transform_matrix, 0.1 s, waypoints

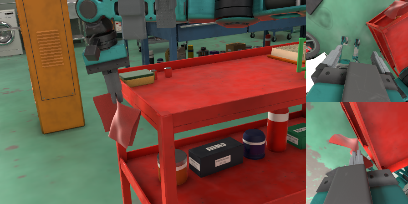R 604 -291 856, -10 -11 -99, -87 -47 14, 2. L 403 -74 1047, 0 0 -100, 0 -100 0, 94. Camera 215 338 1094, 40 -85 -33, -91 -40 -7
right matrix: 0.477 -0.874 -0.096 0.604 -0.877 -0.467 -0.112 -0.291 0.053 0.137 -0.989 0.856; gripper: 0.002
left matrix: 1.000 0.001 0.000 0.403 0.001 -1.000 0.000 -0.074 0.000 0.000 -1.000 1.047; gripper: 0.094

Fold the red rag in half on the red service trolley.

right matrix: 0.279 -0.956 -0.094 0.608 -0.957 -0.270 -0.104 -0.288 0.074 0.119 -0.990 0.856; gripper: 0.000
